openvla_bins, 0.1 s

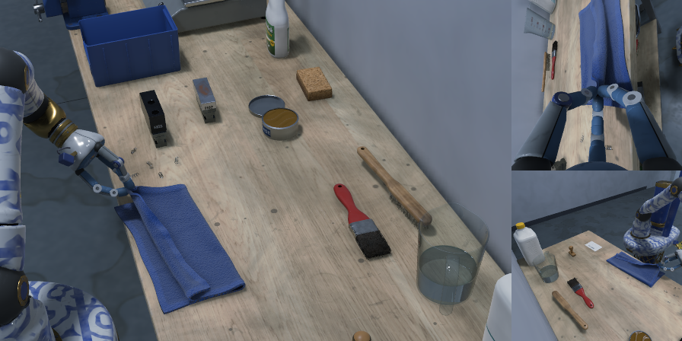R -264 31 1577, 76 64 6, -48 50 72, 3, tips 0 -7 147, 9 5 146, -8 7 146. Camera 1074, -4 -78 -63

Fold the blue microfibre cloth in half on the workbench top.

126 134 134 128 128 128 82 128 128 128 128 128 128 128 128 128
